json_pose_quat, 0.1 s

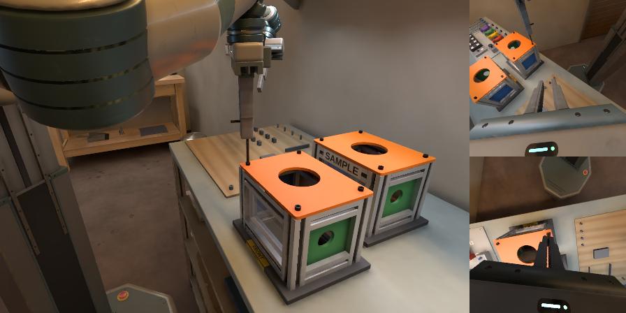R 525 80 246, 0 0 -100, -37 93 0, 4. L 463 384 281, 0 -71 -71, -100 0 0, 20. Base. Camera 671 -416 422, -30 86 -41, 95 32 -3
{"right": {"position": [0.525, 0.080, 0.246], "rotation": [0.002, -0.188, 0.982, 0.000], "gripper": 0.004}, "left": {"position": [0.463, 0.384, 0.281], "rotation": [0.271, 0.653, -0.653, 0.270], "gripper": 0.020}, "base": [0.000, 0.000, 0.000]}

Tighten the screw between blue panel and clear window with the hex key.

{"right": {"position": [0.525, 0.080, 0.244], "rotation": [0.002, 0.016, 1.000, -0.001], "gripper": 0.000}}
